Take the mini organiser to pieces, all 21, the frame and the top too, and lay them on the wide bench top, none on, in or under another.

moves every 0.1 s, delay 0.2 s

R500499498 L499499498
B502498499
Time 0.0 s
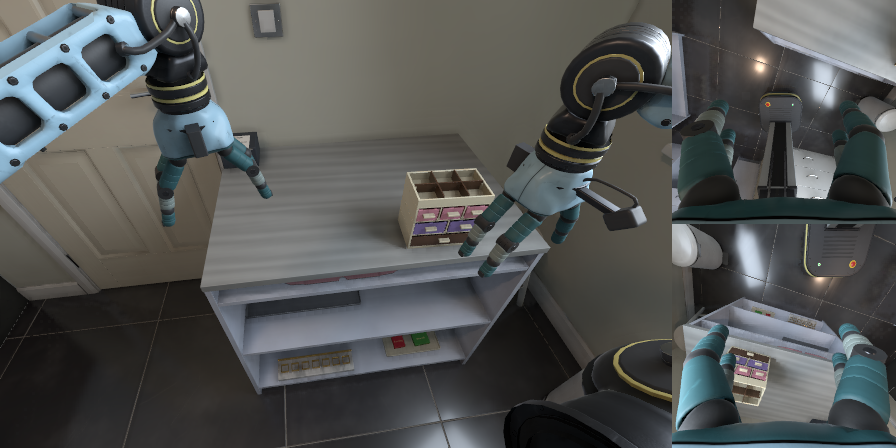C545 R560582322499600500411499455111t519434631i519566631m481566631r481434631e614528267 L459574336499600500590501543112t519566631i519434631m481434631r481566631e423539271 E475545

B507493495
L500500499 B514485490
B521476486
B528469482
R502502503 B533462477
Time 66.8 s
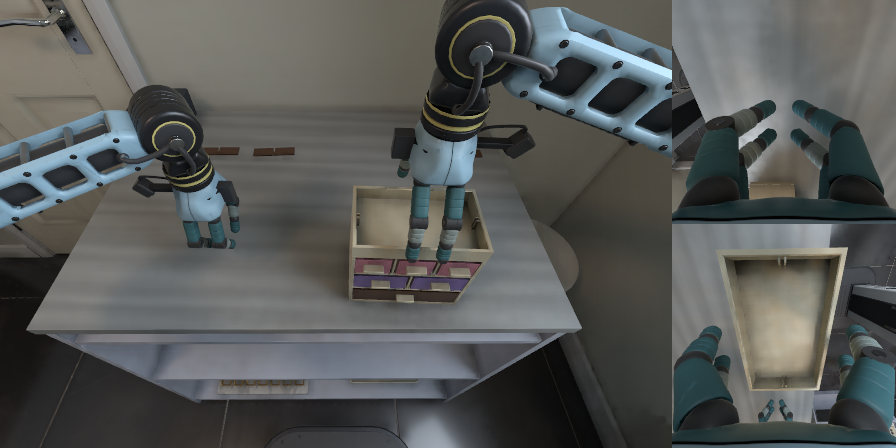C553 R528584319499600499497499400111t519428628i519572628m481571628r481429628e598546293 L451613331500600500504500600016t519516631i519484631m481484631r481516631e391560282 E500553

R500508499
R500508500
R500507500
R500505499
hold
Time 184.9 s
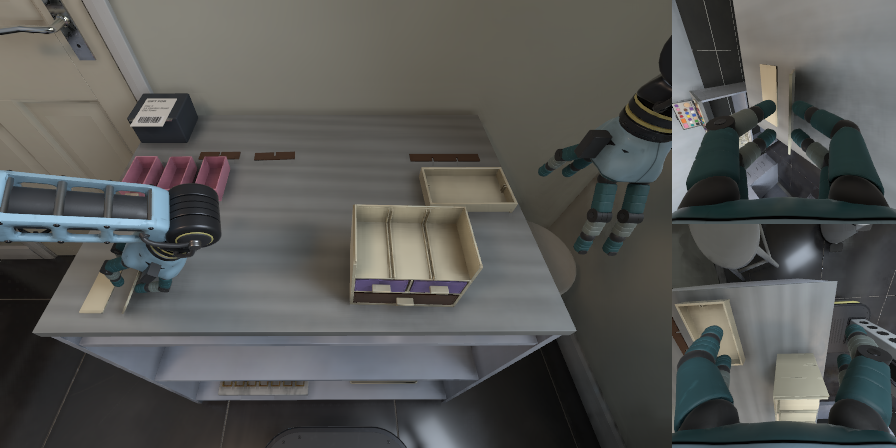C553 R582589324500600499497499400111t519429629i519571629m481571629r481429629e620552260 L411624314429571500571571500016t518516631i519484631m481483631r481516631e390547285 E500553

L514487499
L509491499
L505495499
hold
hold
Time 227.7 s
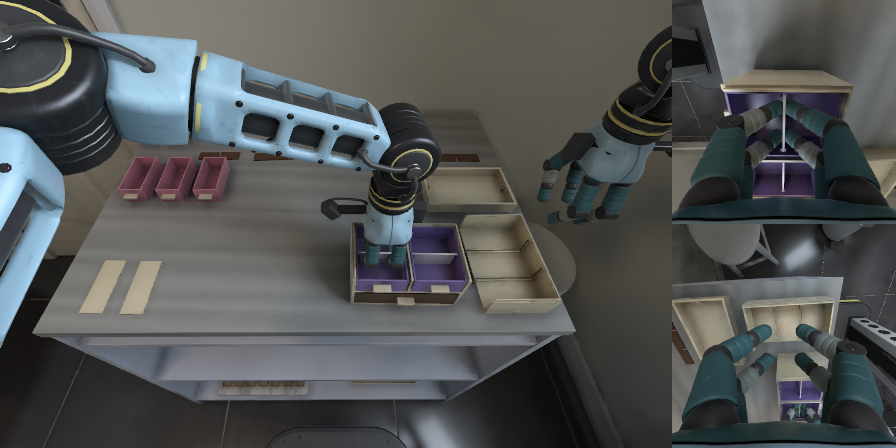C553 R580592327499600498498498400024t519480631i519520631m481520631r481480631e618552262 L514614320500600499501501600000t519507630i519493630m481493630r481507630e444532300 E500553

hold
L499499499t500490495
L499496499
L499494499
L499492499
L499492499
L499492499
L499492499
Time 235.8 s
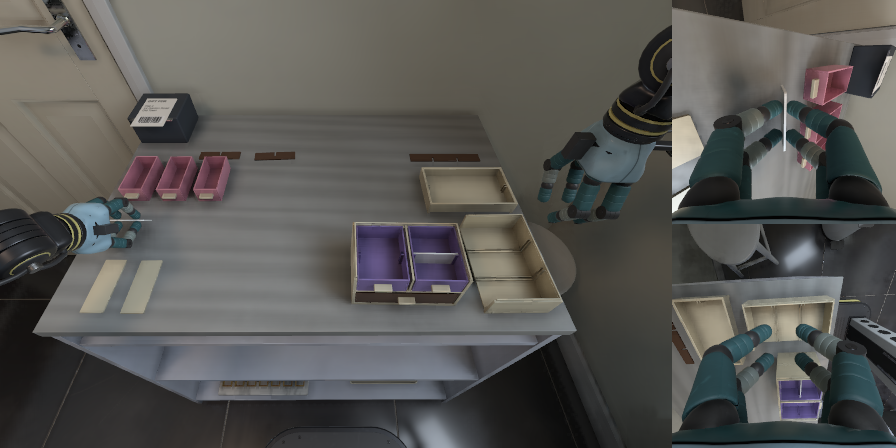C553 R580592327499600498498498400024t519480631i519520631m481520631r481480631e619552263 L394624346500571570499430571005t519511630i519490630m481490631r481510630e369556240 E500553

L500489488e500500487
L501486485
L500485484
L500487485
L500491490
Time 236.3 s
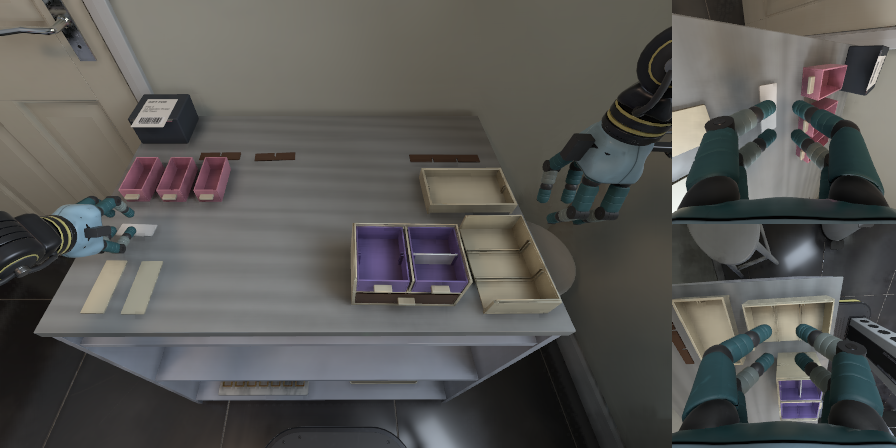C553 R580593327499600498498498400024t519480631i519520631m481520631r481480631e619553263 L394621342500571570499430571016t519516631i519484631m481484631r481516631e369557235 E500553

L500495494
hold
hold
hold
L505498498499500500500
L511497497497500500500
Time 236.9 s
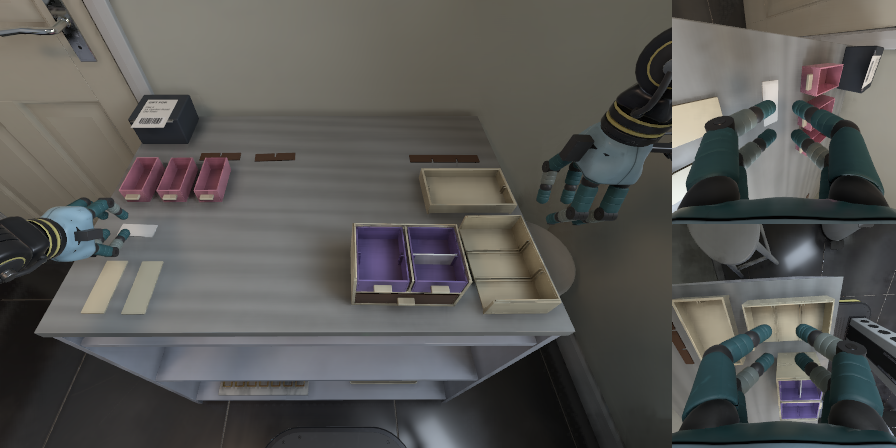C553 R580593327499600498498498400024t519480631i519520631m481520631r481480631e619553263 L394619339500571570499430571016t519516631i519484630m481484631r481516631e369558230 E500553

L521494495495500500500
L531491494492500500500
L544487492489500500500
L555484491486501500500
L562483489484501500500
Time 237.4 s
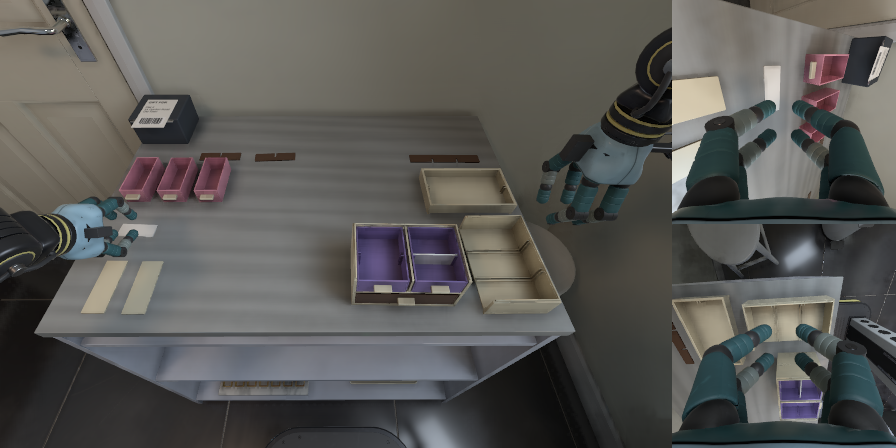C553 R580593327499600498498498400024t519480631i519520631m481520631r481480631e619553263 L401617338500575566499434575016t519516631i519484630m481484631r481516631e369558232 E500553

L566482488483501500500e506486555
L568481487483501500500
L568481487482501500500
L569481488482501501500
L569482488482500500500
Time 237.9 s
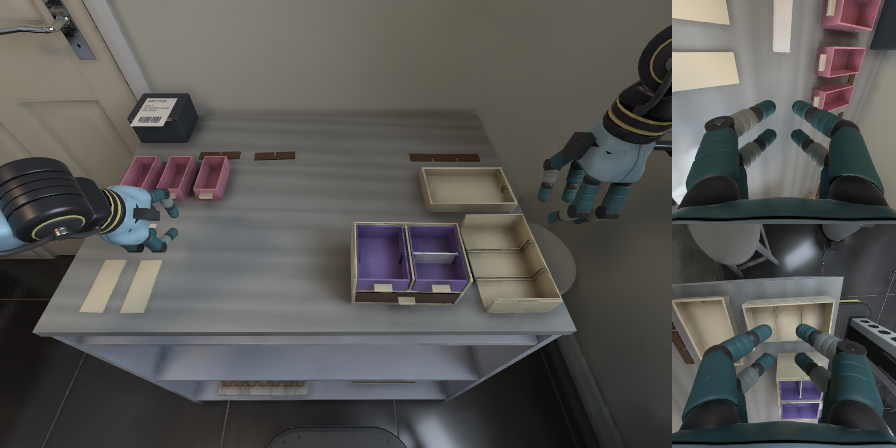C553 R580592327499600498498498400024t519480631i519520631m481520631r481480631e619552263 L424610334500587550500450587016t519516631i519484630m481484631r481516631e370552249 E500553

L570483488482500500500
L570482488482500500500
L570482488482501500500
L571482488482501500500
L571483488481501499500
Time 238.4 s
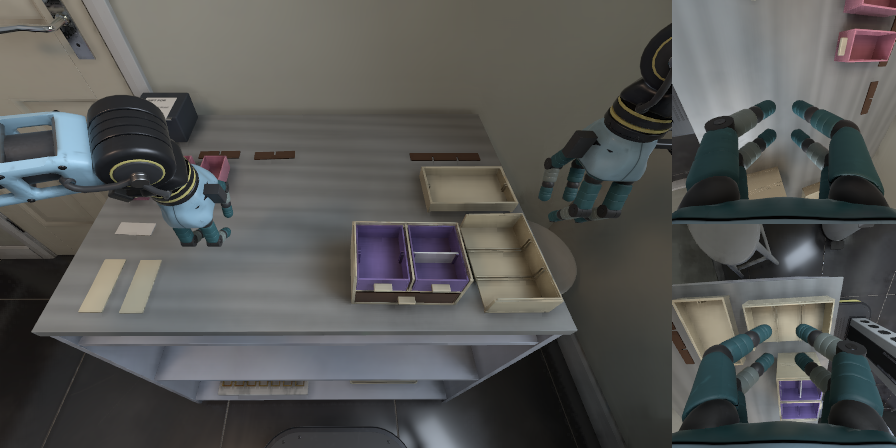C553 R580592327499600498498498400024t519480631i519520631m481520631r481480631e619552263 L450604329499596528500472596016t519516631i519484630m481484631r481516631e381542274 E500553

L571484488480501499500
L570485488483500499500e563490538
L570487489487501499500
L570490490
L570493490497500499500
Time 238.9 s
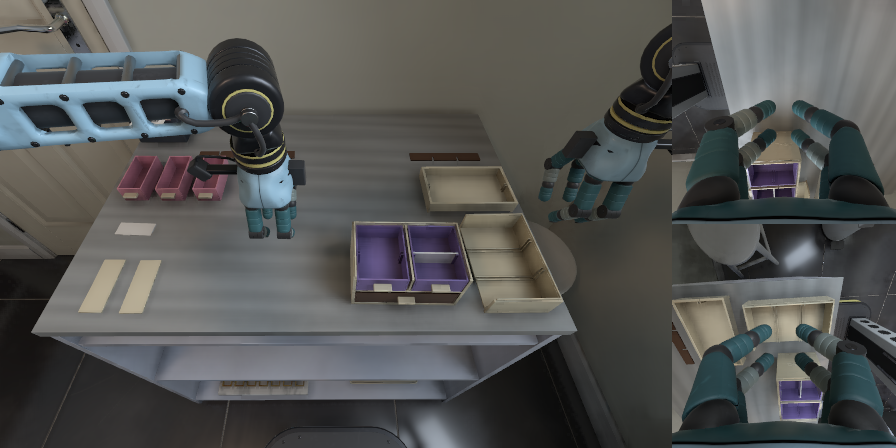C553 R580592327499600498498498400024t519480631i519520631m481520631r481480631e618552262 L477598324499600504501496600016t519516631i519484630m481484631r481516631e403537293 E500553

L570495492
L570497493
L570499495
L570500495
L567500495
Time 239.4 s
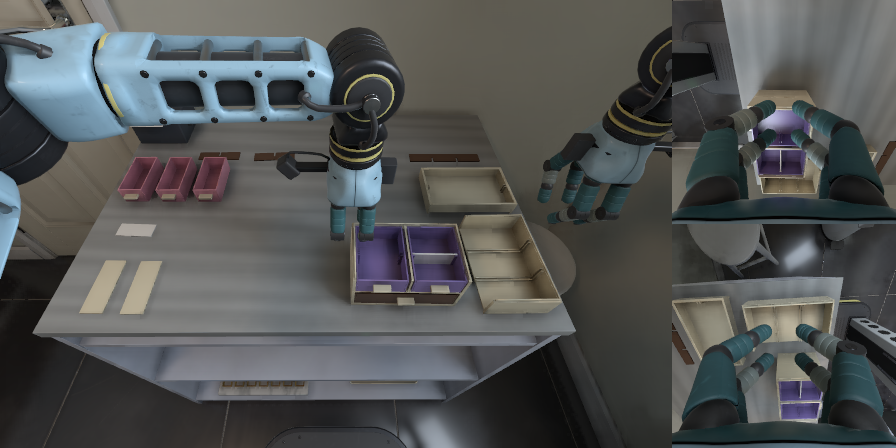C553 R580592326499600498498498400024t519480631i519520631m481520631r481480631e618552262 L505596321499600499501501600016t519516631i519484630m481484631r481516631e428536301 E500553

L561500495
L551501496
L541502497
L530506499
L522511499
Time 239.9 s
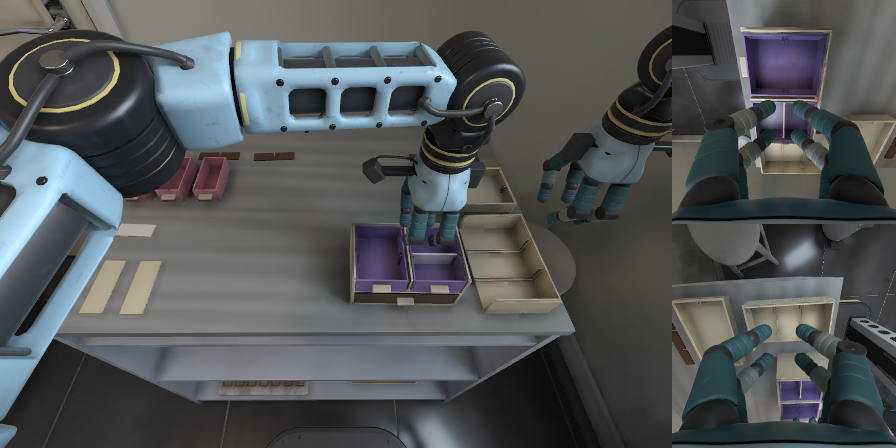C553 R580592326499600498498498400024t519480631i519520631m481520631r481480631e618552262 L529596320499600498501502600016t519516631i519484630m481484631r481516631e453537300 E500553

L514516500
L507519499
L502519499
L500517499
L499512499
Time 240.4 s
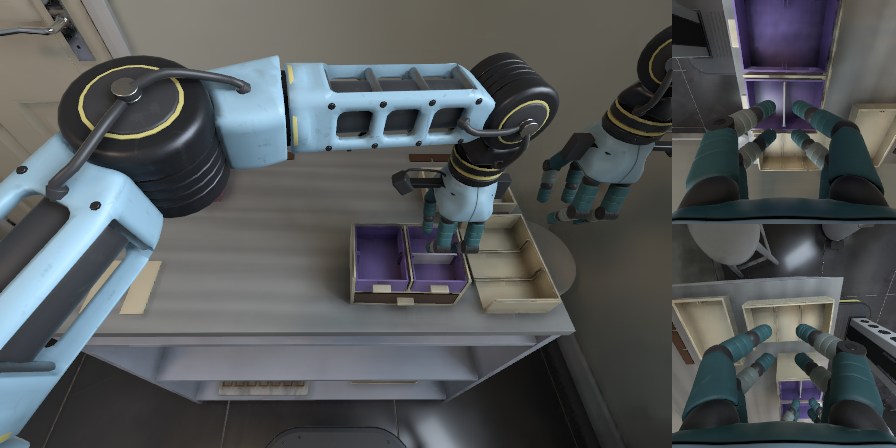C553 R580592327499600498498498400024t519480631i519520631m481520631r481480631e618552262 L536601319499600499501501600016t519516631i519484630m481484631r481516631e462541298 E500553

hold
hold
hold
L499500499
hold
hold
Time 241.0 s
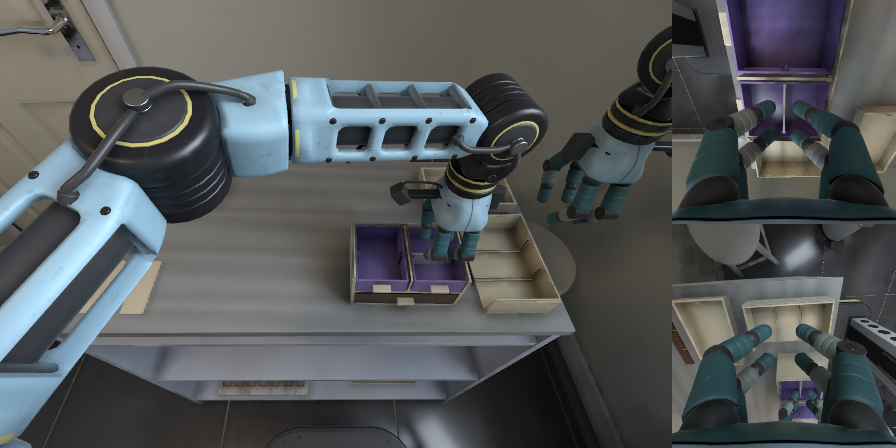C553 R580592327499600498498498400024t519480631i519520631m481520631r481480631e618552262 L537606319500600499501501600016t519516631i519484630m481484631r481516631e462543298 E500553

hold
hold
L498499499
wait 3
L499500499
L499502499
L499505499
L499507499
L498507499
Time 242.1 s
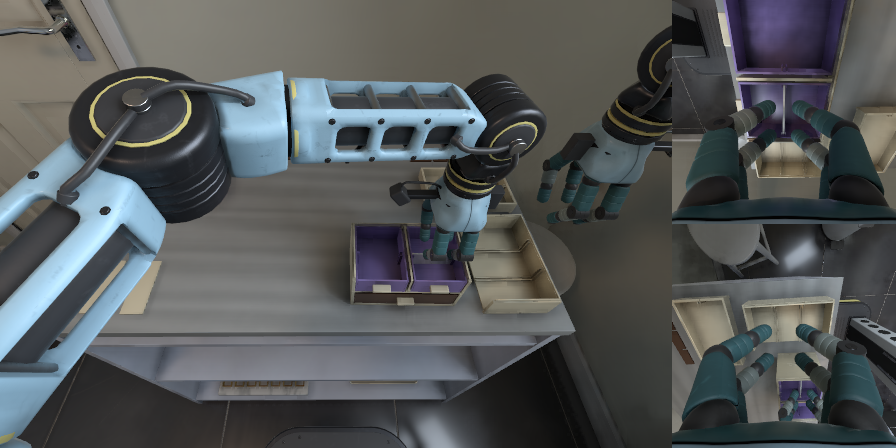C553 R580592327499600498498498400024t519480631i519520631m481520631r481480631e618552262 L536606319500600499501501600016t519516631i519484630m481484631r481516631e462543299 E500553

L498507499
L498507499
L499508499
L499508499
L499508499
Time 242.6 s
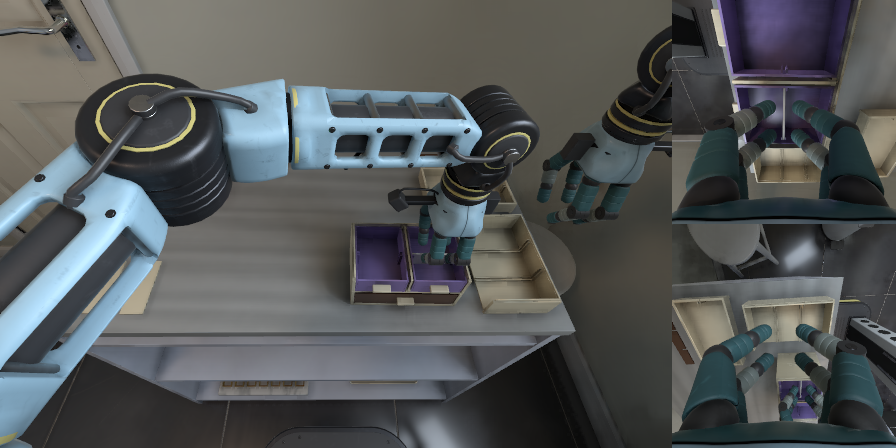C553 R580592327499600498498498400024t519480631i519520631m481520631r481480631e618552262 L536609319500600499501501600016t519516631i519484630m481484631r481516631e462544299 E500553

L499507499
L499507499
L499507499
L499507499
L499506499
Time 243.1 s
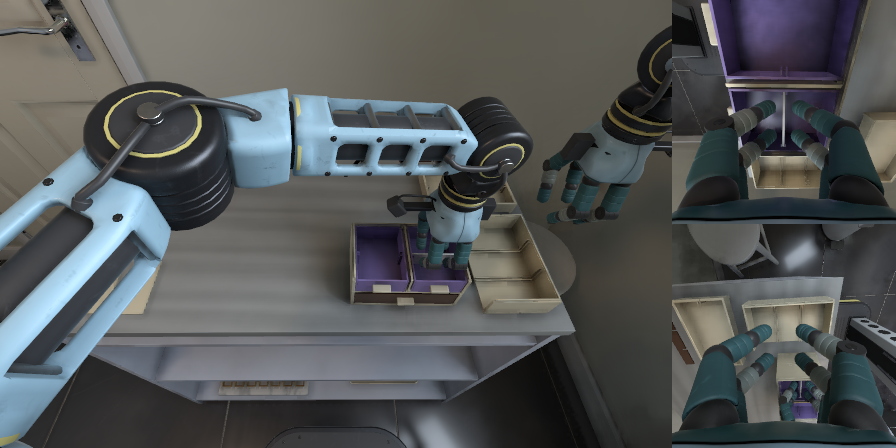C553 R580592326499600498498498400024t519480631i519520631m481520631r481480631e618552262 L536612320500600499501501600016t519516631i519484630m481484631r481516631e462546299 E500553

hold
hold
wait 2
Lt500495500i500504500m500504500r500496500
hold
Lm500504500
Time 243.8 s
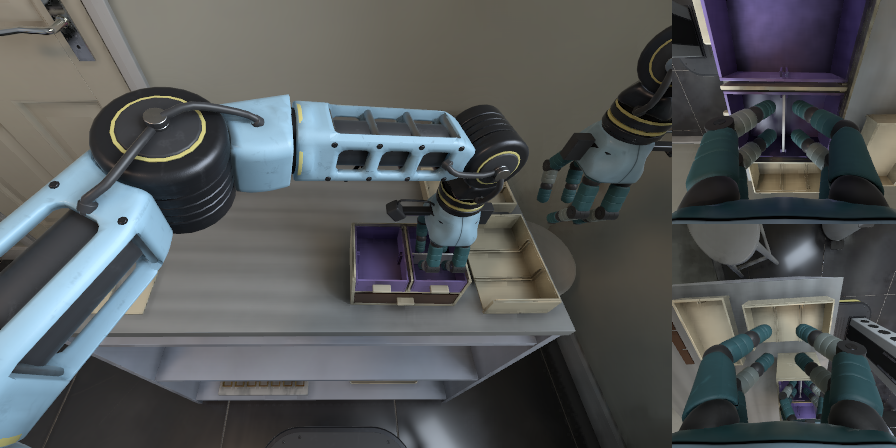C553 R580592327499600498498498400024t519480631i519520631m481520631r481480631e618552262 L536614320500600499501501600016t519516631i519484630m481484631r481516631e462547299 E500553

Lt500495500i500504500m500504500r500496500
Lt500495500m500504500r500496500
Lt500495500i500504500m500504500
Lt500495500i500504500m500504500r500496500
Lm500504500r500496500
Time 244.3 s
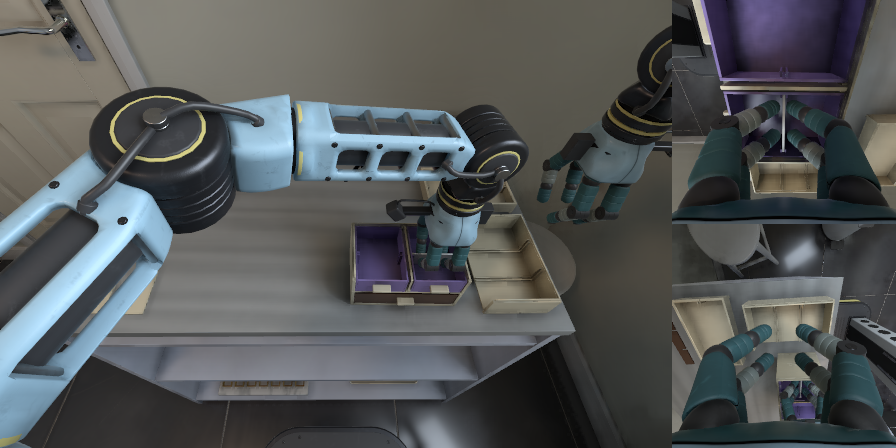C553 R580592327499600498498498400024t519480631i519520631m481520631r481480631e618552262 L536614320500600499501501600004t519509631i519489630m481489631r481511631e462547299 E500553

Lt500500499i500499500m500499500r500496500
Lt500501499m500499500r500496500
Lt500494498i500507498m500507497r500495498
Lt500489496i500515494m500515494r500488494
Lt500486493i500520490m500521489r500483490
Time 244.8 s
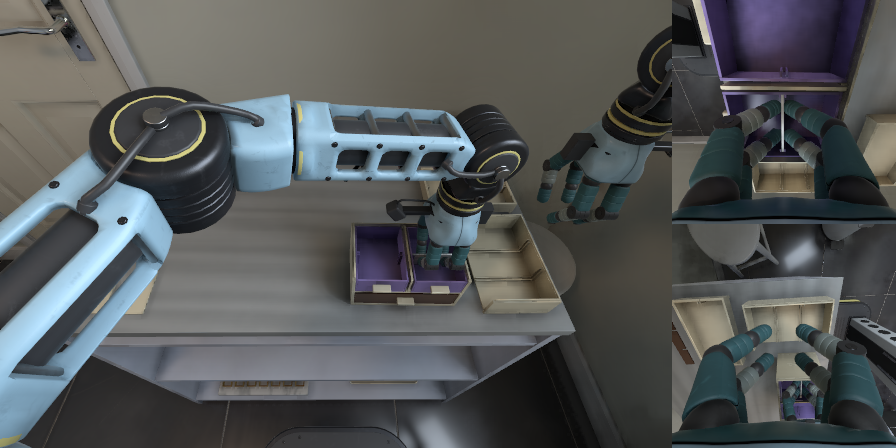C553 R580592327499600498498498400024t519480631i519520631m481520631r481480631e618552262 L536614320500600499501501600002t519507631i519489631m481490631r481507631e462547299 E500553

Lt500487493m500519490
hold
L499498499t500488494
L499496499
L499494499
L499492499
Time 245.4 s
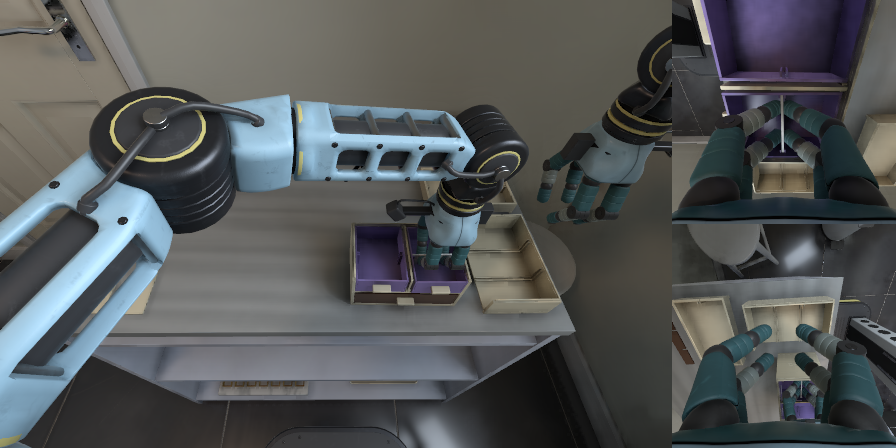C553 R580592327499600498498498400024t519480631i519520631m481520631r481480631e618552262 L536614320500600499501501600000t519504630i519492631m481492631r481505630e462547299 E500553

L499492499
L499491499
L499492499
L498492499
L498492498
